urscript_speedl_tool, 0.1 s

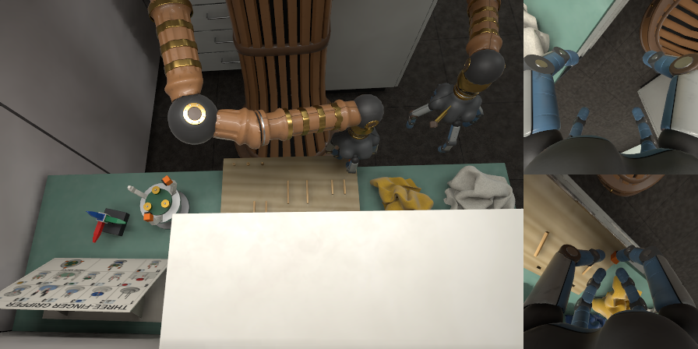R 174 1039 425, -1 100 0, 100 1 -6, 36, tips 0 -28 179, 27 0 178, 0 28 179, -28 0 178. L 457 1017 515, 0 100 0, -100 0 2, 150, tips 0 85 179, 85 0 179, 0 -84 179, -84 0 179. Base. Camera 1125, -10 94 34, 99 10 0

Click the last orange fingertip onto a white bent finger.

speedl(in_tool([0.010, 0.050, 0.025, -0.03, 0.04, -0.11]), a=5) # right
rq_move(208) # right
set_thumb([0.000, 0.000, 0.000]) # right
set_index([0.000, 0.000, 0.000]) # right
set_middle([0.000, 0.000, 0.000]) # right
set_ring([0.000, 0.000, 0.000]) # right
speedl(in_tool([0.000, 0.000, 0.000, 0.00, 0.00, 0.00]), a=5) # left
rq_move(59) # left
set_thumb([0.000, 0.000, 0.000]) # left
set_index([0.000, 0.000, 0.000]) # left
set_middle([0.000, 0.000, 0.000]) # left
set_ring([0.000, 0.000, 0.000]) # left
set_base([0.000, 0.000, 0.00])
